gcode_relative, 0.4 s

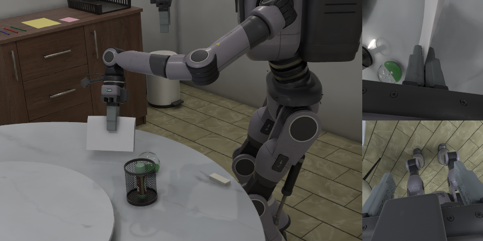R 402 29 307, 0 0 -100, 0 -100 0, 94. L 552 381 87, 5 43 -90, -13 -89 -43, 6. Camera 272 1851 762, 4 -91 -41, -100 -3 -4

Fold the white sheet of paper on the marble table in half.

T2 G91 G1 X1.0 Y14.1 Z3.6 A15.8 B-2.3 C-0.3 S2.4
